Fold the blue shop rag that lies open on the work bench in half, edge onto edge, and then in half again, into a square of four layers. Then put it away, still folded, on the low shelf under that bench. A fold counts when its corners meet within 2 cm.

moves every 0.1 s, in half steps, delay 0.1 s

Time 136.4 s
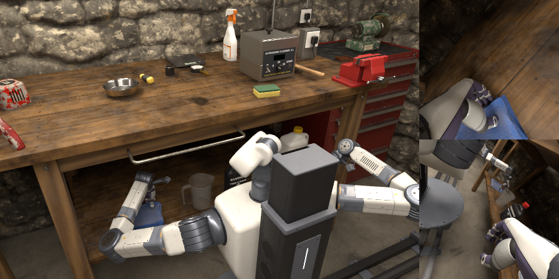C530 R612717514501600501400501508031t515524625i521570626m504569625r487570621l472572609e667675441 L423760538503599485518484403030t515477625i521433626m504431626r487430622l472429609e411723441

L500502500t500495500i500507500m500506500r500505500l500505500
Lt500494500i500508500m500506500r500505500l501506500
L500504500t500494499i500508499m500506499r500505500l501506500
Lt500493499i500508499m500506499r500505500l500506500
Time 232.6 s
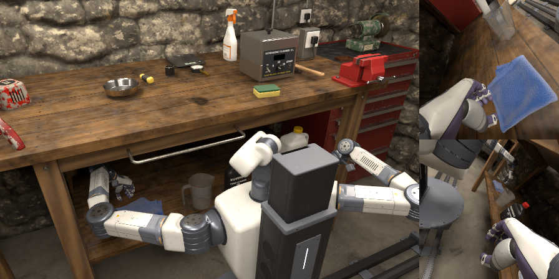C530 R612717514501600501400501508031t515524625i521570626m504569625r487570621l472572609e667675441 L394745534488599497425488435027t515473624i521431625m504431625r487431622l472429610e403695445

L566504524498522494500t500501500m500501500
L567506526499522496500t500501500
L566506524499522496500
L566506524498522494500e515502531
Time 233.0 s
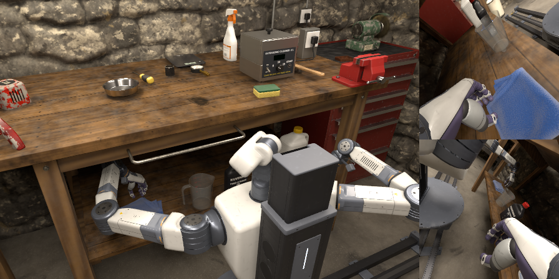C530 R612717514501600501400501509031t515524625i521570626m504569625r487570621l472572609e667675441 L408746539490599497415490448026t515473624i521432625m504432625r487432622l472429610e406697450

L566506524498522494500
L558504522499520496500
L550504518499516496500
L537504513499512498500
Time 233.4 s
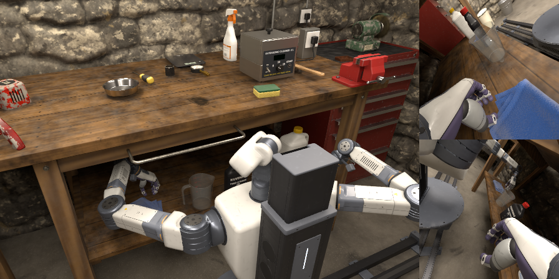C530 R612717514501600501400501509031t515524625i521570626m504569625r487570621l472572609e667675441 L421747543493600498408493461026t515474624i521432625m504432625r487432622l472429610e409698458

L527504509499508498500
L514502505
L504500501500502500500
L500500500
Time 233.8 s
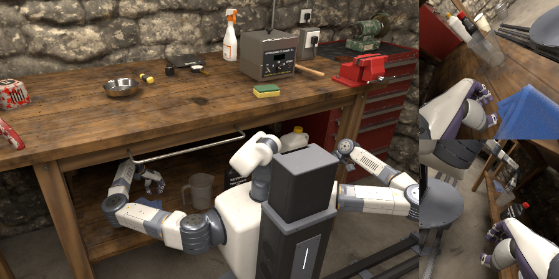C530 R612717514501600501400501508031t515524625i521570626m504569625r487570621l472572609e667675441 L426748545494600497406494466026t515474624i521432625m504432625r487432622l472429610e411699461

hold
L500502500t500496500i500504500m500504500r500504500l500504500
L500512500501500498500i500502500m500501500
L501526502501500496500i500503500m500503500
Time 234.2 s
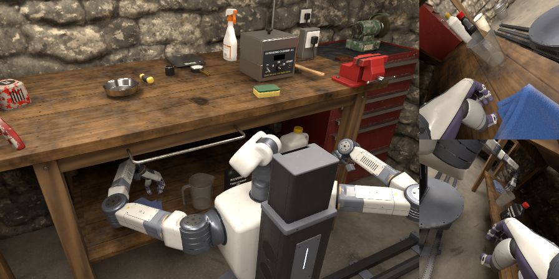C530 R612717514501600501400501508031t515524625i521570626m504569625r487570621l472572609e667675441 L426748545494600498406494467023t515472624i521434625m504434625r487434622l472431610e411699461

L501538504501500496500t501495499i500503500
L503544505502500493500t500501500i500499500m500501500
L503540503504500493500t500494498i500503499m500502499
L502536501502500493500t500502501i500500501m500501500
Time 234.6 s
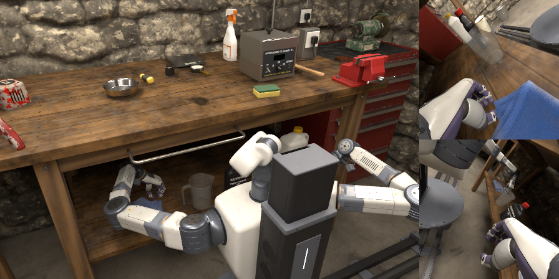C530 R612717514501600501400501509031t515524625i521570626m504569625r487570621l472572609e667675441 L427756546498600499406498467018t515469624i521436625m504436625r487436622l472433610e412703462

L501524502i500500501
L498514501499500502500i500499500
L494506500499500504500e499490502
L494502500e498490501
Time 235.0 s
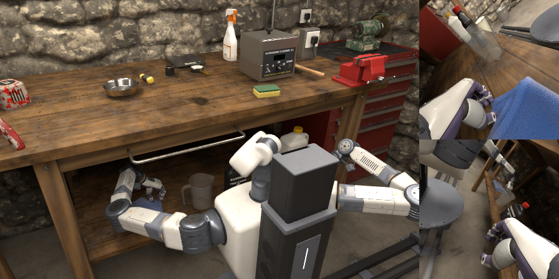C530 R612717514501600501400501509031t515524625i521570626m504569625r487570621l472572609e667675441 L427760546499600499406499467018t515470624i521436625m504437625r487436622l472433610e413706462

L494502500
L498506499501500498500
hold
hold
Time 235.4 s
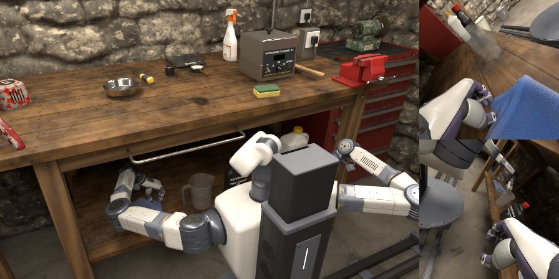C530 R612717514501600501400501508031t515524625i521570626m504569625r487570621l472572609e667675441 L426761546500600500406500467018t515470624i521436625m504437625r487436622l472433610e413705462

L500502500t499501500
hold
L500502500498500501500
L500496500498500507500
L500492500497500511500
L496492499496500509500
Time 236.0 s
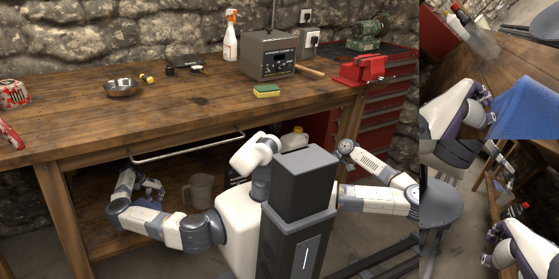C530 R612717514501600501400501509031t515524625i521570626m504569625r487570621l472572609e667675441 L426761546497600499406496467018t515470624i521436625m504437625r487436622l472433610e413705462

L493498498499500502500
L493506498501500496500
L496510499502500491500
L500510500502500493500
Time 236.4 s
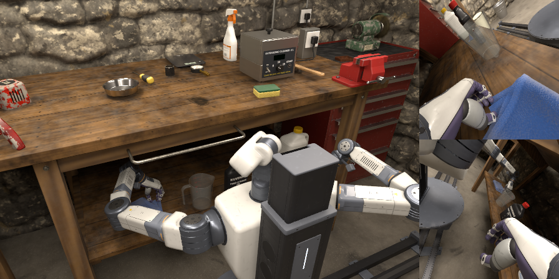C530 R612717514501600501400501508031t515524625i521570626m504569625r487570621l472572609e667675441 L425761545496600498406496467019t515470624i521436625m504437625r487436622l472433610e412704462

L500504500
Lt501500500
Lt501497500i500502500m500502500r500502500l500503500
Lt501493498m500502499r500505500l500506500
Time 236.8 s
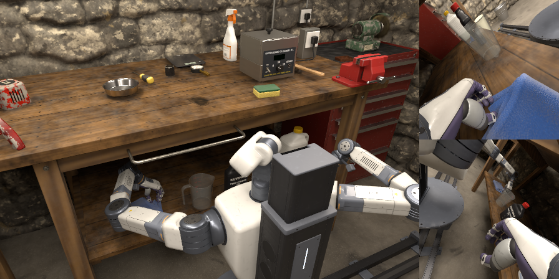C530 R612717514501600501400501509031t515524625i521570626m504569625r487570621l472572609e667675441 L425761545498600499406498467019t515470624i521436625m504437625r487436622l472433610e413705462

Lt501485496i500506499m500504499r500505500
Lt502481494i499508497m500505498r500504500l501504500
hold
L498500499t501490496i500506498m500503499r500502500l500502500
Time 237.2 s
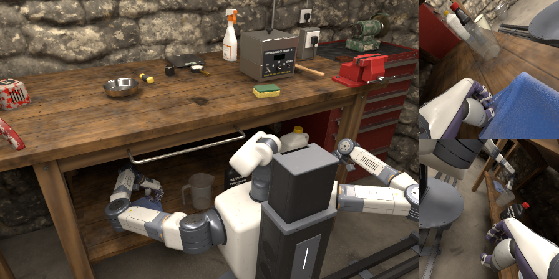C530 R612717514501600501400501508031t515524625i521570626m504569625r487570621l472572609e667675441 L425761545498600499406498467002t516458621i521441624m504441624r487441622l472440610e413705462

Lr500502500
L495500497501500496500
L493500498502500493500t501491497i499508498m500502500r500502500l500501500
L491500498504500491500
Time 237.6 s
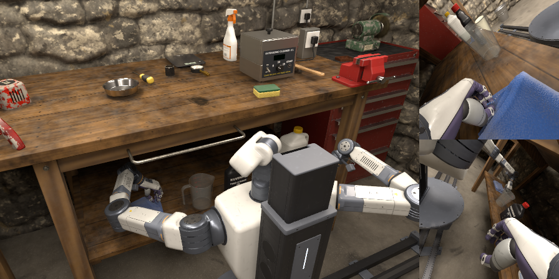C530 R612717514501600501400501509031t515524625i521570626m504569625r487570621l472572609e667675441 L424761545500600499406500467000t516457621i521440624m504443623r487443622l472441610e413706462

L494498500504500491500t501490496m500503499l500502500
L496498499502500491500t501489496i500509497m500503499r500502500
L497500497502500493500
L498500499
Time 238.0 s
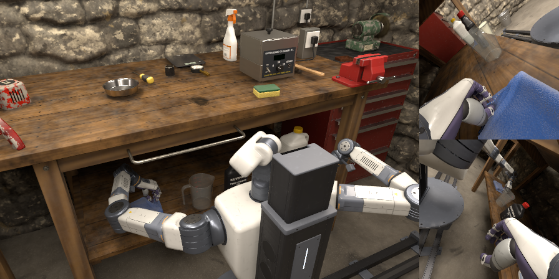C530 R612717514501600501400501508031t515524625i521570626m504569625r487570621l472572609e667675441 L423761545506600502406507467000t516457622i521440625m504444624r487445622l472443610e413707461

Li499510497m501503499l500501500
hold
Lt501489495
Lm500503499
L500494500499500504500t501488495r500501500
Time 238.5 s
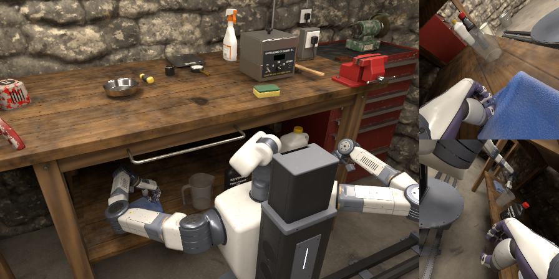C530 R612717514501600501400501509031t515524625i521570626m504569625r487570621l472572609e667675441 L423761545507600502406507467000t516457622i521440625m505444624r487446622l472444610e413707461

L502486499496500509500i500510497
L504480501494500516500m500503499
L509478502492500523500i500511497m500504499l500501500
L511478503491500527500
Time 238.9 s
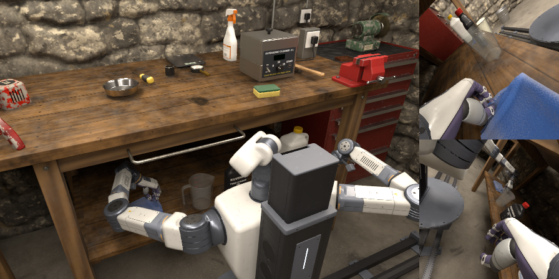C530 R612717514501600501400501509031t515524625i521570626m504569625r487570621l472572609e667675441 L423758545499600499406498466000t516457622i521441625m504444624r488447622l472444610e412705461

L513480503489500530500t501487495
L513486503489500528500t501486494i499511496r500501500l501501500
L513492503492500523500m500504498e504474515
L507496502495500514500
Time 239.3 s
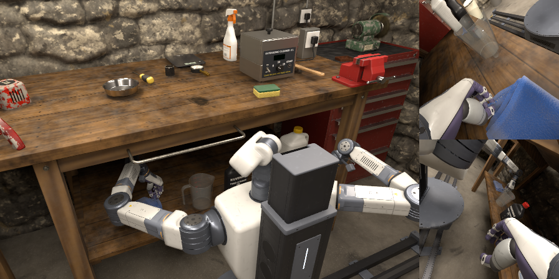C530 R612717514501600501400501508031t515524625i521570626m504569625r487570621l472572609e667675441 L425754545479597492408477467000t516458623i521442625m504445624r488447622l472445610e412699463

Lt501485494
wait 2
Ll500501500
L504498499499500502500
L508494500496500509500
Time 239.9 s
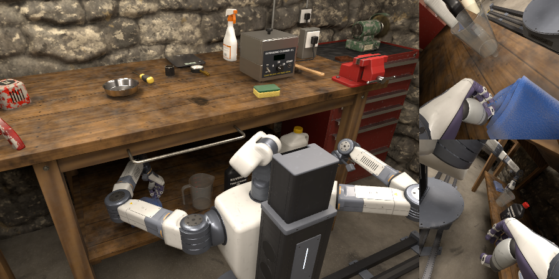C530 R612717514501600501400501508031t515524625i521570626m504569625r487570621l472572609e667675441 L425754545475596491409473467000t516458623i521442625m504446624r488448622l473446610e413697465

L513492503495500514500
L514490505493500519500
L514490505493500519500
L511492503496500516500
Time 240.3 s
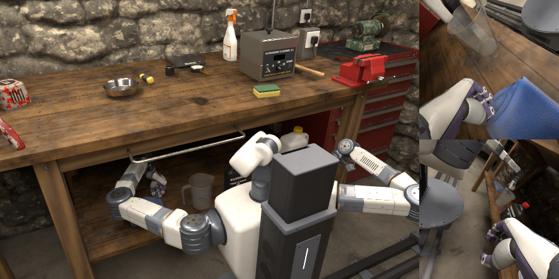C530 R612717514501600501400501508031t515524625i521570626m504569625r487570621l472572609e667675441 L427753545466593487412464468000t516458623i521442625m504446624r488448622l473447610e414695467

L506496500498500509500m501503499
hold
hold
Lr500501500
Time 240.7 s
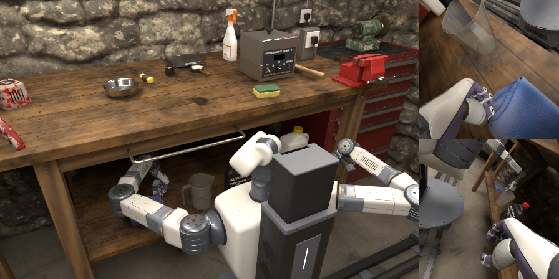C530 R612717514501600501400501508031t515524625i521570626m504569625r487570621l472572609e667675441 L428751546459590485415457469000t516458623i521442625m504446624r488448622l473447610e415693469

hold
L496498499499500502500
L491494496497500505500
L486488495496500509500
L480484493493500514500
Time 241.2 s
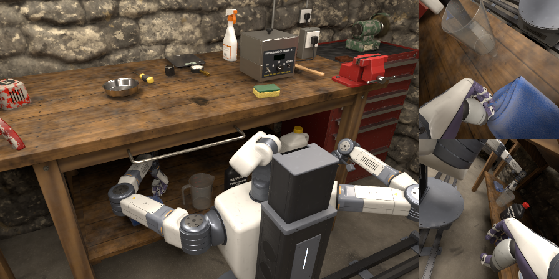C530 R612717514501600501400501508031t515524625i521570626m504569625r487570621l472572609e667675441 L427750545457589484416454470000t516458623i521442625m504446624r488449622l473447610e415693469

L478482494494500516500
L482484494494500516500
L488490495495500512500
hold
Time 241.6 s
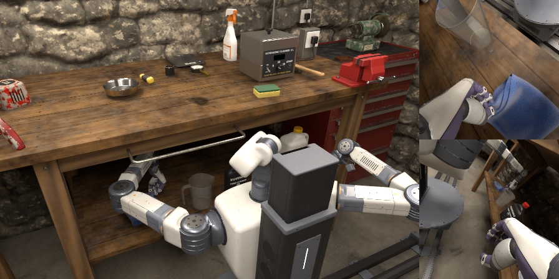C530 R612717514501600501400501509031t515524625i521570626m504569625r487570621l472572609e667675441 L422747544448583480422444472000t516458623i521442625m504446624r488449622l473447610e415690470

L498500501501500502500
L500500500
hold
hold
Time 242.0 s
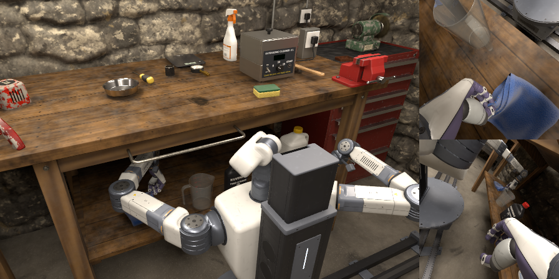C530 R612717514501600501400501508031t515524625i521570626m504569625r487570621l472572609e667675441 L422747544446582480423443472000t516458623i521442625m504446624r488449622l473447610e415689470

hold
L507504502502502493500
L514510505505502486500
L516516506508502477500
L517520508511500472500
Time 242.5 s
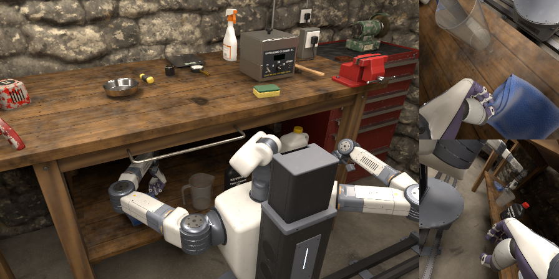C530 R612717514501600501400501508031t515524625i521570626m504569625r487570621l472572609e667675441 L423747544450585482420447472000t516458623i521442625m504446624r488449622l473447610e415691469

L514522507512500468500
L514524507510500468500e493524483
L508526506512500468500
L505526505512500468500
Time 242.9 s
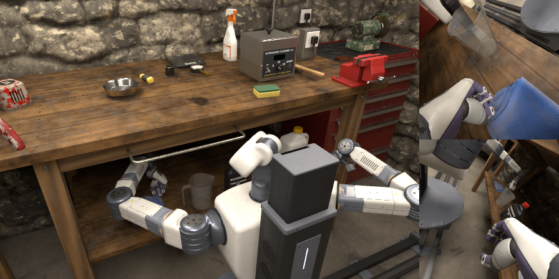C530 R612717514501600501400501508031t515524625i521570626m504569625r487570621l472572609e667675441 L427752546470595489411468469000t516458623i521442625m504446624r488449622l473447610e414696466

L501526502511500470500
L498524501509500473500m500504498
L496522499508500477500
L496520499507498481500
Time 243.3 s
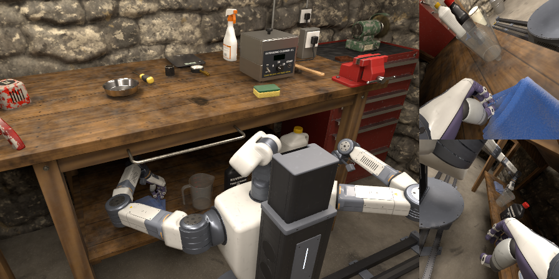C530 R612717514501600501400501508031t515524625i521570626m504569625r487570621l472572609e667675441 L429758547491600497406490467000t516457623i521442625m504446625r488449622l473447610e413703463

L498516501505500486500
L500510500
L502506499501500498500t500491497i499508497m500501499r500497500l499498500
Lt499503500i499501499m500496500r500492500l499492500
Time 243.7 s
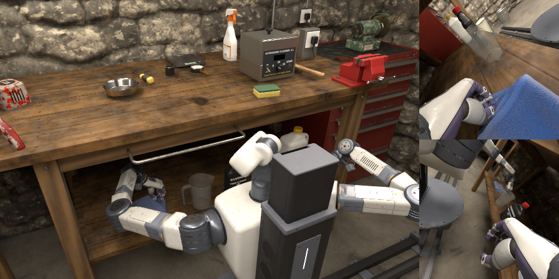C530 R612717514501600501400501509031t515524625i521570626m504569625r487570621l472572609e667675441 L429761547501600500406501467000t516457623i521441626m504446625r488449622l473447610e413706462

L504502499t499512502i500496500m500492501r500493499l498489500
L506502500499500502500t499513502m500493501r500492500l500493499
L507502502t499517502i500492500m500491501r500491500l501492500
L505500503499500502500t499514501i500495500m500495500l501494500
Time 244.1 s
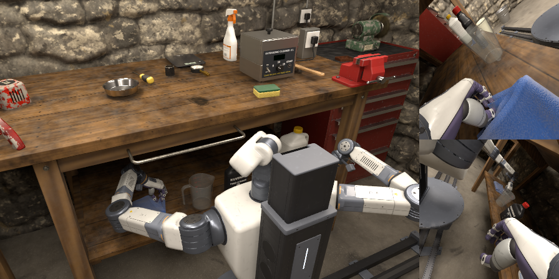C530 R612717514501600501400501509031t515524625i521570626m504569625r487570621l472572609e667675441 L430761547501600501406501467010t515464624i521439625m504439625r488441621l471437609e413707462

L505500503t500514500i500495500m500495500r500493500l501493500
L507500502t500511500
L507502502l500498500
L507500502t500504500
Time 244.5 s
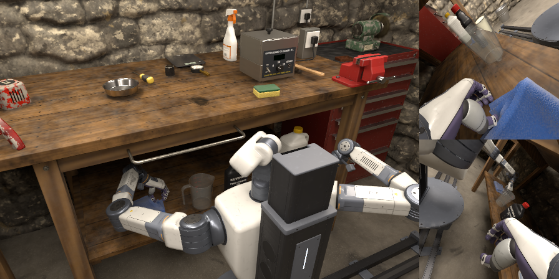C530 R612717514501600501400501508031t515524625i521570626m504569625r487570621l472572609e667675441 L431761547500600500406500467031t515479624i521432625m504432625r487432621l473430609e413706463

L507500502t500501501
L507500502t500499501
Lt501496501
L504502501t501495500
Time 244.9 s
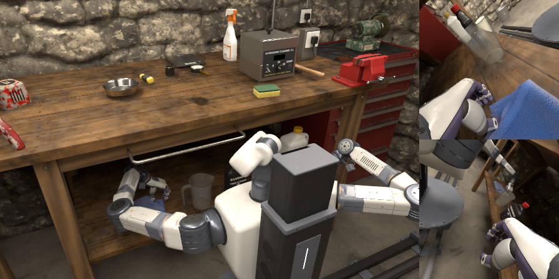C530 R612717514501600501400501508031t515524625i521570626m504569625r487570621l472572609e667675441 L432761548500600500406500467035t514482625i521432625m504432626r487431621l472429609e414706463

Lt501494500
Lt501495499
Lt500495499
Lt500496499
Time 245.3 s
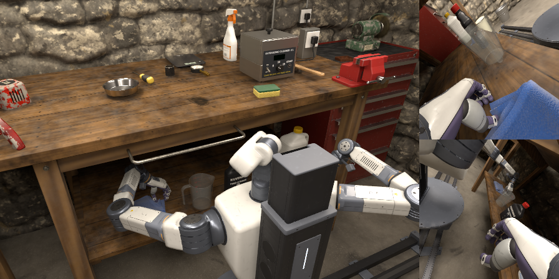C530 R612717514501600501400501508031t515524625i521570626m504569625r487570621l472572609e667675441 L433761548500600500406500467030t515477625i521432625m504432626r487431621l472429609e414707463

hold
Lt500499500m500501500r500503500l500503500
L498500499502500493500t500495499i500503499m500502499r500507500l500506500
L496500499505500486500t501488498i500507499m500504499
L493500498t501481495i500510498m500505498l500504500
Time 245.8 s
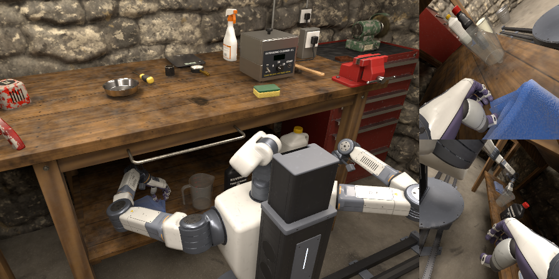C530 R612717514501600501400501508031t515524625i521570626m504569625r487570621l472572609e667675441 L432761548503600501406503467024t515473624i521434625m504433625r487436621l472433609e414707463

L495500497502500493500t501487496i500507498m500504499r500502500l500502500
L493500498t499507502i500497501m500499501r500502500l500503500
L493500498t500504502i500498501m500500501r500502500
L493500498501500498500t500496500i500503500m500502500
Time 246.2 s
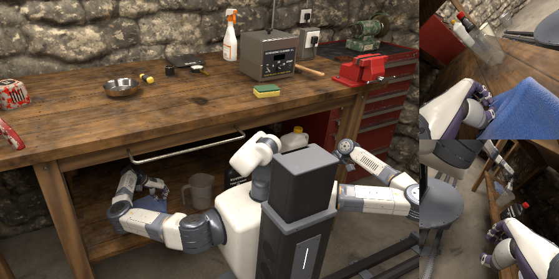C530 R612717514501600501400501509031t515524625i521570626m504569625r487570621l472572609e667675441 L431761547507600503406508467011t516464622i521439624m504436625r487439621l472437609e414708462

L493500498501500496500t501486495i499509497m500505498r500502500l500501500
L493502498500500494500t501487496i499508498m500505499r500502500l500502500
L493500498502500493500t499505503i500500502m500503501r500504500l500506500
L493500498504500493500t499510504i501494502r500504500
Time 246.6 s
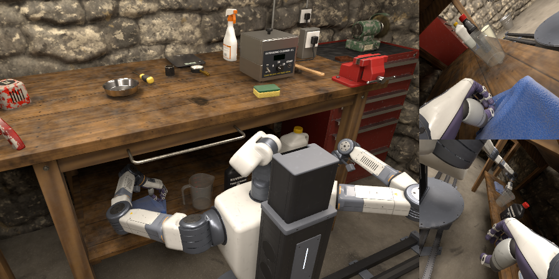C530 R612717514501600501400501509031t515524625i521570626m504569625r487570621l472572609e667675441 L430761547511599503406511467001t516458621i520442624m504441624r488441621l472439609e414709462

L493498498502500493500m500503501r500504500l500506500
L493500498501500496500t500507501i500496500m500504500r500505500l500506500
L496500499m500505500r500505500l500506500
Lm500505500r500505500l501505500
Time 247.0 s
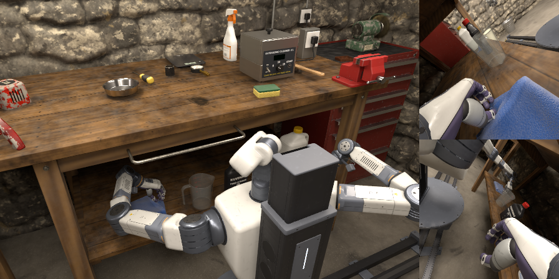C530 R612717514501600501400501509031t515524625i521570626m504569625r487570621l472572609e667675441 L429761547515599505407515467010t515466624i521437625m504444625r487447621l472447610e414710461

Lm500505500r500505500
Lm500505500
Lm500505500
Lt500497500i500502500m500500499r500496500l500496500
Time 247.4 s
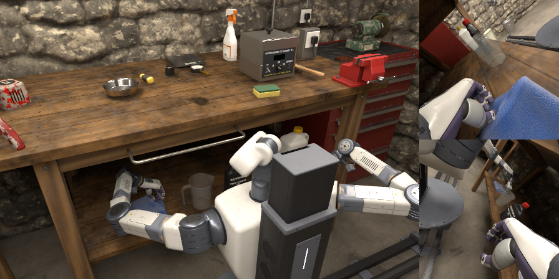C530 R612717514501600501400501509031t515524625i521570626m504569625r487570621l472572609e667675441 L429761547514599505407515467008t515467624i521437625m504450625r487452622l473451610e414710461

L500502500499500496500t501489497i500506498m500501498r500496500
L496500501498502484500t502482494i500510497m500503498r500497500
L494500502494504470500t502482494i500509497
L494500502495504472500t501488495m501504498
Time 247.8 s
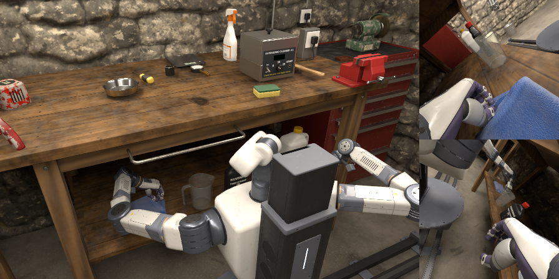C530 R612717514501600501400501508031t515524625i521570626m504569625r487570621l472572609e667675441 L429760547522598504408522468000t516457622i521442624m504452624r487449621l473447610e415710462

L498500501497502480500t501489496i499508498m501503499r500501500l500501500
L500498500499500490500r500502500l500502500
L500500500499500496500m500503499
Lt501488495i500509497
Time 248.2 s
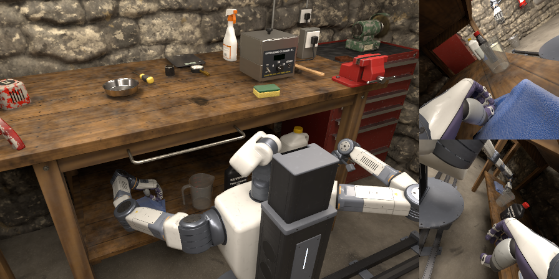C530 R612717514501600501400501508031t515524625i521570626m504569625r487570621l472572609e667675441 L429760547534594501411533468000t516456622i521442625m505454624r487450622l473448610e419712468

Lm500504499r500501500l500501500
hold
Lr500501500
Lt501488495l500501500
L500494500500500506500i499510497
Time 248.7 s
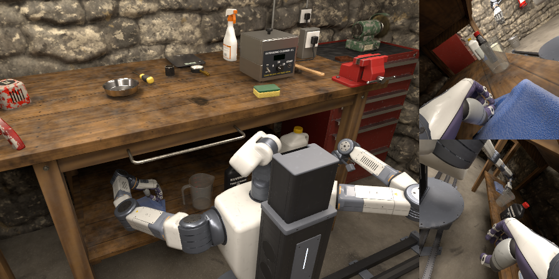C530 R612717514501600501400501508031t515524625i521570626m504569625r487570621l472572609e667675441 L429760547534594501411533468000t516456622i522442625m504455624r487452622l472450610e419712469

L502490499500500515500e481484484
L506486500500498523500m500503498e474476472
L506484500498498530500t501487495r500501500
L508484500499498533500
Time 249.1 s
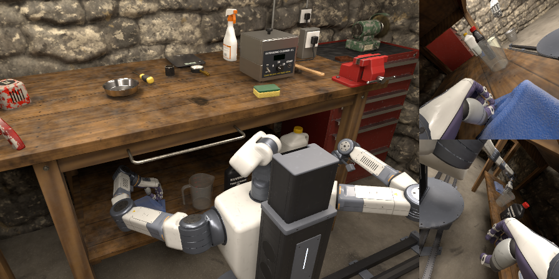C530 R612717514501600501400501509031t515524625i521570626m504569625r487570621l472572609e667675441 L429758547523597501408522467000t516456622i522442625m504456624r487452622l472450610e416709466

L508486500499498533500l500501500
L506490500498500530500
L504492501496500524500i499511496
L502496501498500515500
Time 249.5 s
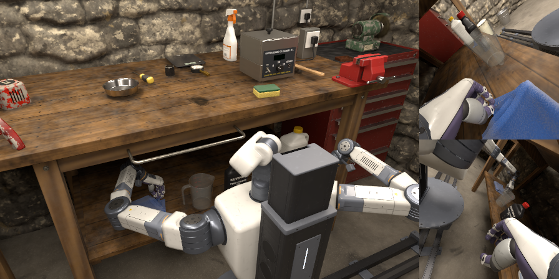C530 R612717514501600501400501509031t515524625i521570626m504569625r487570621l472572609e667675441 L429756547500600499406499467000t516455622i522442625m504456624r487453622l472451610e413704462

hold
hold
hold
L502500501499500502500
L507498502496500507500
